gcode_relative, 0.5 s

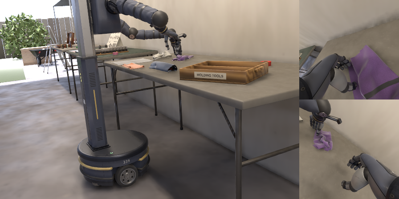R 453 -196 928, 14 7 -99, 99 1 14, 51, tips 15 14 124, 21 79 125, 4 80 126, -12 80 121, -27 82 109. L 688 97 821, 1 1 -100, -77 -64 -1, 54, tips 15 -12 124, 21 -81 125, 4 -82 125, -12 -82 121, -27 -84 109. Base. Camera -622 -1959 1086, 43 87 -25, 89 -46 -8

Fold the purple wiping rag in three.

T1 G91 G1 X0.0 Y0.0 Z0.0 A0.0 B0.0 C0.0 S50.6
T2 G91 G1 X-0.4 Y0.4 Z-7.3
